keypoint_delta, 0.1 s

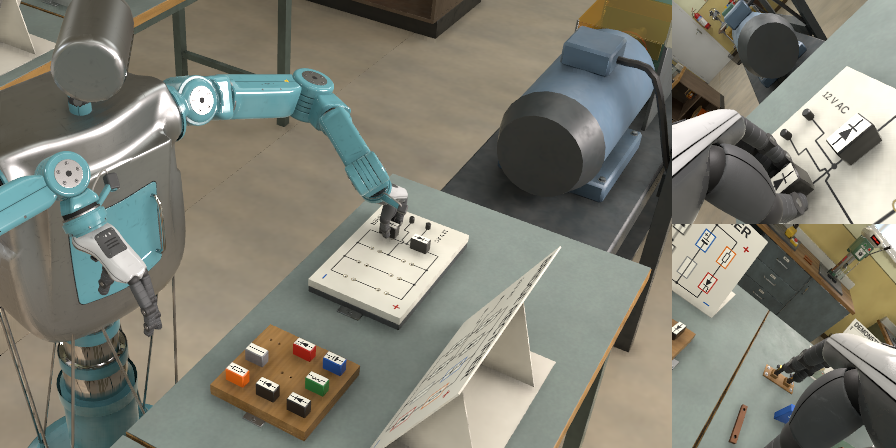R -269 993 1095, 0 100 0, 75 0 -66, 96, tips 15 -12 123, 21 106 124, 4 106 125. L 174 1240 1642, 0 100 0, -50 0 -87, 16, tips 15 -31 124, 21 -61 126, 5 -62 125. Base. Camera 1297, 3 60 80, 100 -5 0

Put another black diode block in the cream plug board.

R500500500 L500511499508500513492500487t503480493i499512496m500508497 B500500500
